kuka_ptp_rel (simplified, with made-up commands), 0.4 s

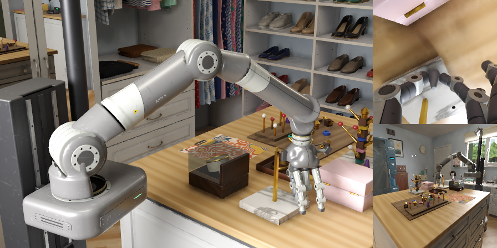R joints -57 56 -4 69 -14 64 84, 459 562 51, 1 0 -100, 66 -75 1, 17, tips 0 -22 176, 30 94 176, 0 18 178, -30 94 176. Torso joints 850. Base. Camera 865 -888 823, -46 82 -34, 88 48 -2

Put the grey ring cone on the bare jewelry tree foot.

PTP_REL {A1 0.37, A2 0.38, A3 0.31, A4 -0.11, A5 0.48, A6 -0.31, A7 -0.32}
GRIP(2.4)
SET_thumb({thumb_x 0.0, thumb_y -1.3, thumb_z 0.7})
